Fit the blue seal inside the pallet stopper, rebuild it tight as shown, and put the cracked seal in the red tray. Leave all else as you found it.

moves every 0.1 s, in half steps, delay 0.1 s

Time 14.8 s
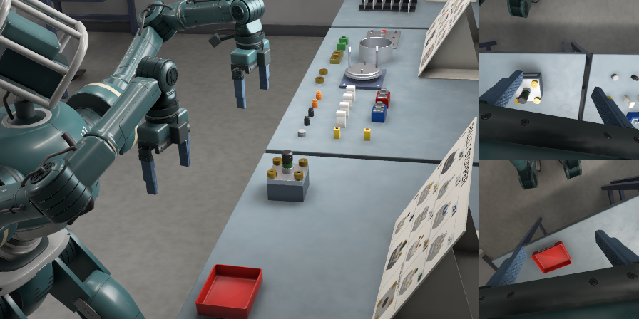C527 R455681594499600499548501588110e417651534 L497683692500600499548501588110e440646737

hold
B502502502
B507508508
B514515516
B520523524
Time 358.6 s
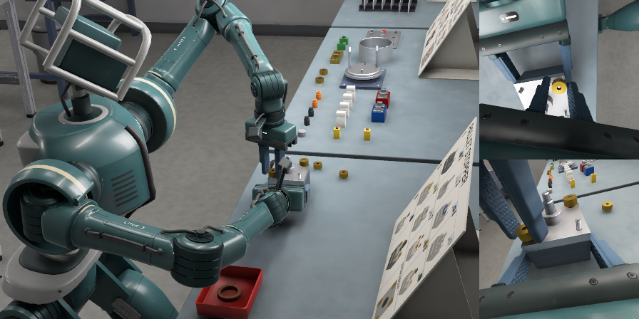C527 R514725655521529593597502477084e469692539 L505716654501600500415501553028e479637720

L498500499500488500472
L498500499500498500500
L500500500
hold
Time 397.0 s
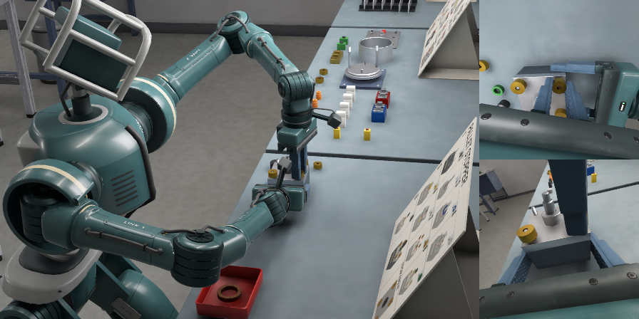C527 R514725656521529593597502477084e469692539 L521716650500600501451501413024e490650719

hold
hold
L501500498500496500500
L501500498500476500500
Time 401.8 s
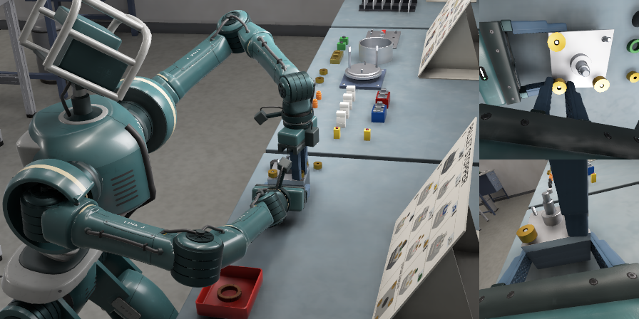C527 R514725655521529593597501477084e469692539 L521716652500600499567501574020e490650719

L500500500500614500500e500502500
L500500500500612500500
L500500500500614500500e498494499
L500500500500614500500
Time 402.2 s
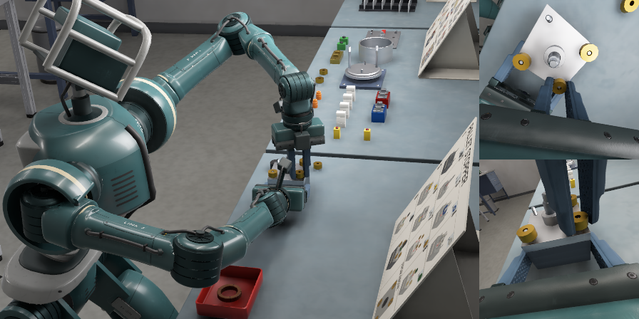C527 R514725655521529593597501477084e469692539 L521716651499600499600501496020e490651719

L500500500500614500500
L500498500500614500500e498498499
L500498500500614500500
L500498500500614500500e500500500
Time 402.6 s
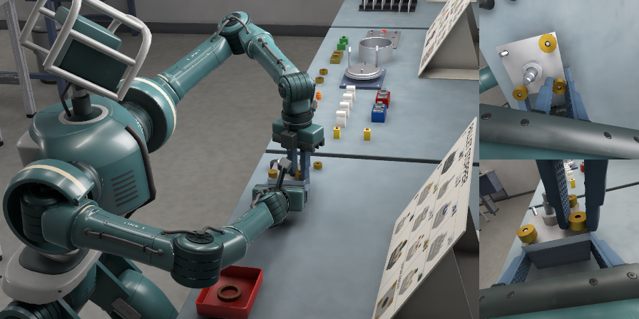C527 R514725655521529593597501477084e469692539 L522716651499600501561501421020e490651719

L500500500500614500500e498496499
L500498500500616500500
L500498500500610500500e499500502
L500498500500588500500e498492499
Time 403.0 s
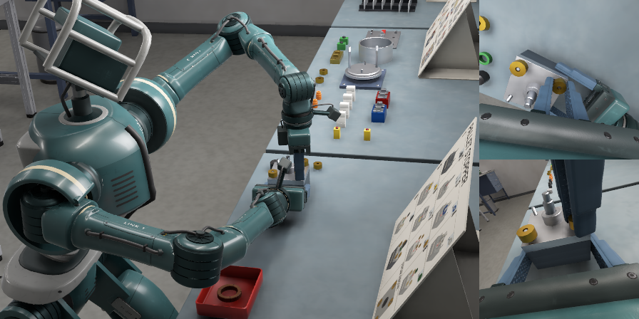C527 R514725655521529593597501477084e469692539 L521716650500600501480501402020e490651719

L500498500500564500500
L500500500500534500500
L500498500500512500500
hold
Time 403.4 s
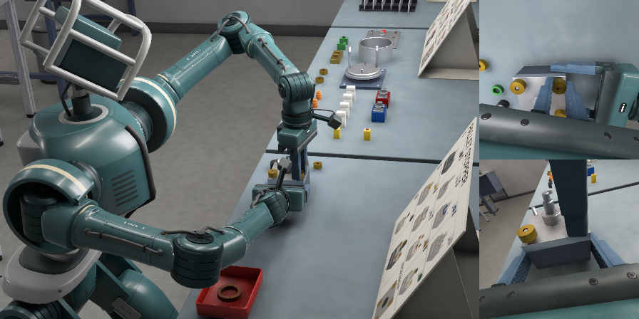C527 R514725655521529593597501477084e469692539 L521716650500600501451501413020e490650718

hold
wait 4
L500498500500500500515
L500498500500500500508
hold
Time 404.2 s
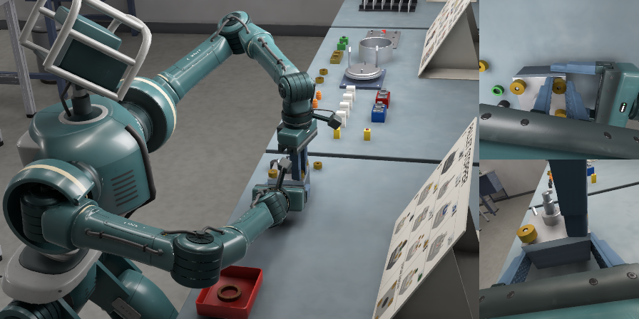C527 R514725655521529593597501477084e469692539 L521716650500600501451501413029e490650719

hold
hold
hold
L499500502500488500500
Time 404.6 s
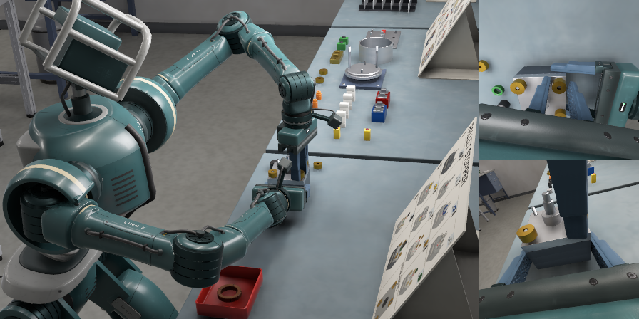C527 R514725655521529593597501477084e469692539 L521716650500600501451501413028e490650719

L498500499500464500500
L498500499500434500500
L500500500500406500500
L500498500500392500500
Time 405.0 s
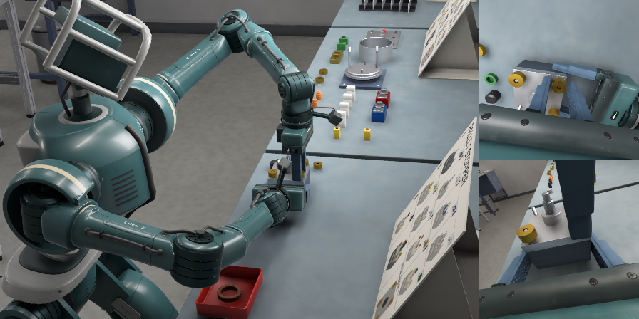C527 R514725655521529593597501477084e469692539 L521716650499600501487501401028e489648718

L500498500500388500500
L500500500500386500500
L500500500500386500500e493484492
L498500499500386500500
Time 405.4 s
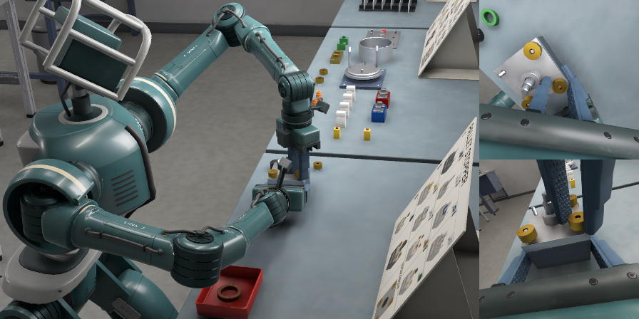C527 R514725655521529593597501477084e469692539 L522716651499600500566501425028e487643716

L500500500500386500500
L500500500500388500500e498492495
L500498500502386501500
L500500500500386500500e502502501
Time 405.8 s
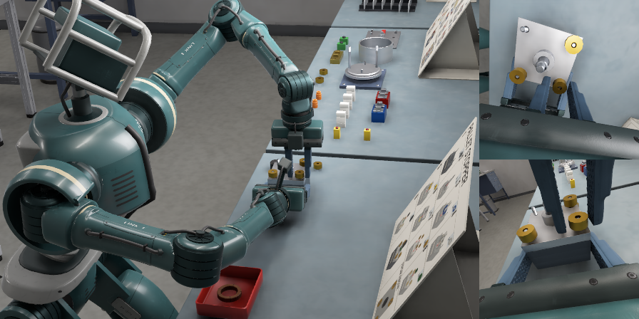C527 R514725655521529593597502477084e469692539 L521716652499600499600501502028e486640714

L500500500500386500500
L499502502500386500500e502504501
L501498498500386500500e500502500
L500500500500386500500e501504503
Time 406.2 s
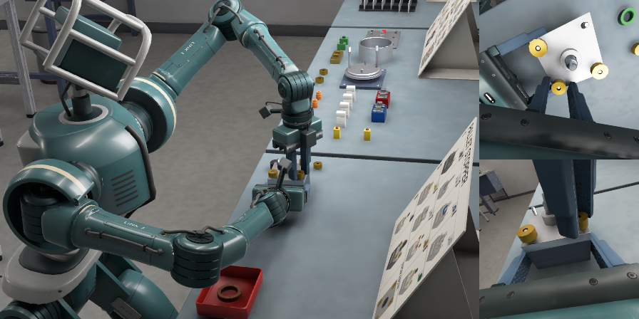C527 R514725655521529593597501477084e469692539 L520716652500600499562501578028e486641715

L500500500500386500500e500498500
L500500500500386500500e501502503
L500500500500386500500
L499500502500386500500e499502502
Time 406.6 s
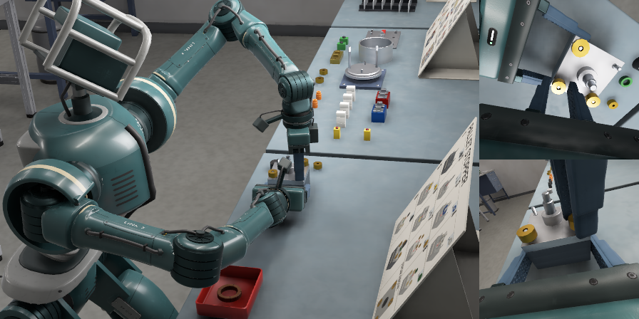C527 R514725655521529593597501477084e469692539 L520716651500600499480501598028e486640714

L500498500500386500500e501502503
L500500500500386500500e501504503
L498500499500386500500e498498499
L498502499500398500500
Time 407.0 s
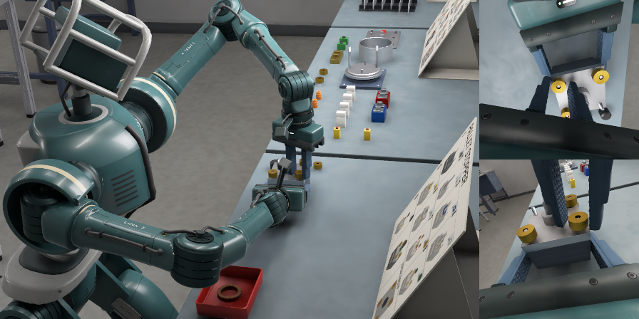C527 R514725655521529593597501477084e469692539 L520716651501600500412501548028e486641715

L500500500500422500500
L500500500500452500500
L500500500500480500500
L500500500500494500472
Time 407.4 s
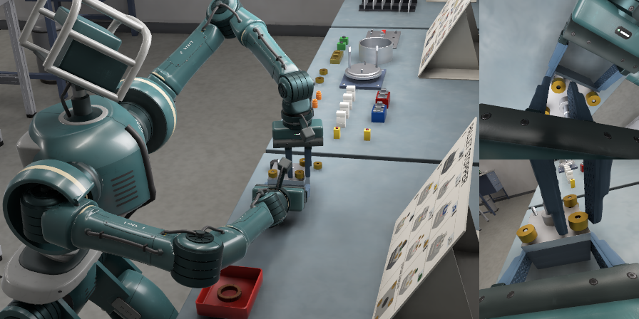C527 R514725655521529593597501477084e469692539 L520716650501600500400501499028e485638713

hold
hold
L498498499500502500500
L498498499500514500500
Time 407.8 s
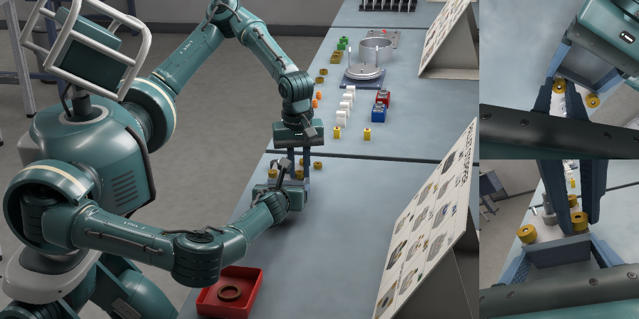C527 R514725655521529593597501477084e469692539 L520716650501600500400501498020e485638713

L498498499500536500500
L498498499500566500500
L498498499500594500500e512526517
L498498499500610500500
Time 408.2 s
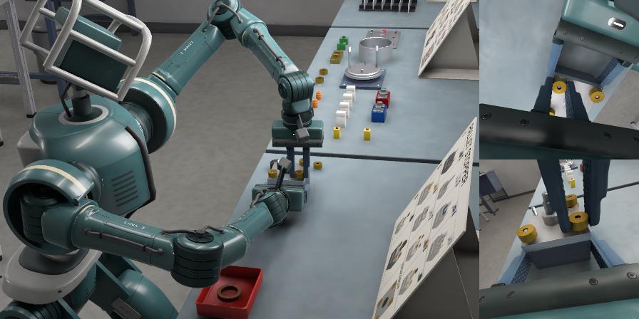C527 R514725655522529593597501477084e469692539 L520716650501600500406501534020e486641715

L498498499499616502500
R500500500 L498498499499614502500
L498498499500616500500
L497498501500616500500e508524511
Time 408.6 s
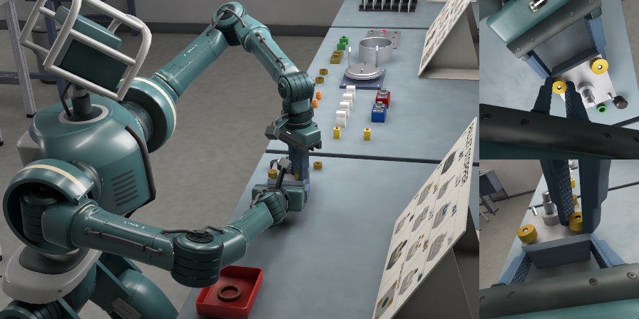C527 R514725655522529593597501477084e469692539 L520716651501600499465501593020e488645717

L497498501499616502500
L497500501499614502500
L499500502500616500500e505522507
L499498502500614500500
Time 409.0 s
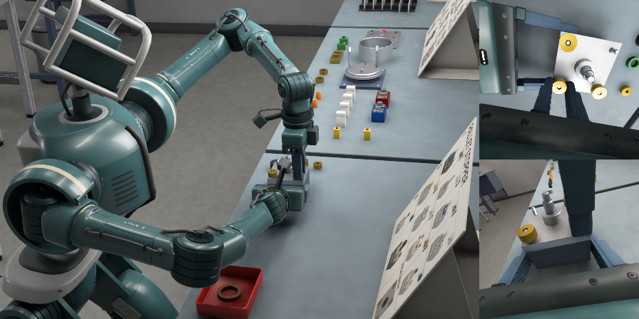C527 R514725655521529593597501477084e469692539 L520716652500600499549501587020e490650719

L499498502502616501500e500500500
L499498502502616501500
L497498501500616500500
L499498502500614500500e498496499
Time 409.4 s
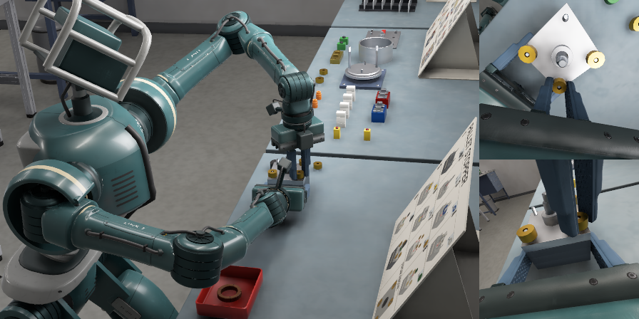C527 R514725656521529593597501477084e469692539 L521716651499600499598501518020e490651719

L499498502500614500500
L499498502500614500500
L499498502500614500500e498496499
L502498501501614498500
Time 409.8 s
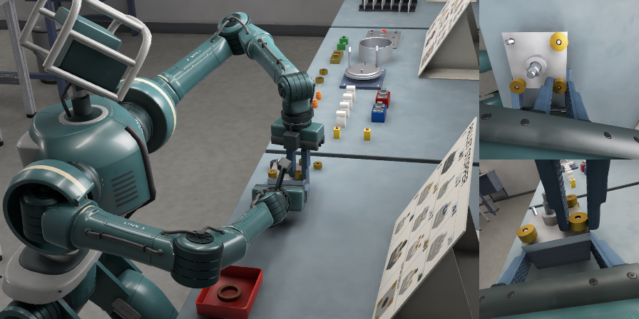C527 R514725656521529593597501477084e469692539 L521716651499600500577501436020e490651719

L502498501501614498500e501496498
L502498501500614500500
L502498501500616500500
L500498500500602500500e498498499
